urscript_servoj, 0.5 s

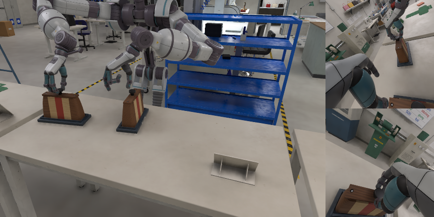R joints 121 39 -122 104 56 -57 88, 766 -146 181, 0 1 -100, 99 -13 0, 24, tips 20 35 153, 33 82 154, 8 79 154. L joints 75 48 -52 98 77 -70 -8, 744 196 233, 0 0 -100, -66 76 0, 46, tips 21 -13 152, 22 -103 153, 9 -54 92. Torso joints 528. Base. Camera 1639 749 627, -84 -31 -44, -35 94 1
servoj([2.1148, 0.6809, -2.1263, 1.8180, 0.9829, -1.0014, 1.5304]) # right
rq_move(203) # right
set_thumb([0.020, 0.035, 0.153]) # right
set_index([0.033, 0.082, 0.154]) # right
set_middle([0.008, 0.079, 0.154]) # right
servoj([1.3139, 0.8446, -0.9012, 1.7186, 1.3519, -1.2207, -0.1475]) # left
rq_move(157) # left
set_thumb([0.021, -0.013, 0.152]) # left
set_index([0.022, -0.103, 0.153]) # left
set_middle([0.009, -0.054, 0.092]) # left
set_torso([0.528])
set_base([0.000, 0.000, 0.0000])

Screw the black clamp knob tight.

servoj([2.0756, 0.5424, -2.0826, 1.7351, 1.0944, -1.4008, 2.0321]) # right
rq_move(234) # right
set_thumb([0.024, 0.060, 0.145]) # right
set_index([0.032, 0.069, 0.151]) # right
set_middle([0.008, 0.069, 0.150]) # right
servoj([1.3113, 0.8441, -0.9021, 1.7165, 1.3519, -1.2187, -0.1490]) # left
set_thumb([0.021, -0.012, 0.152]) # left
set_torso([0.530])
set_base([0.000, 0.000, 0.0001])
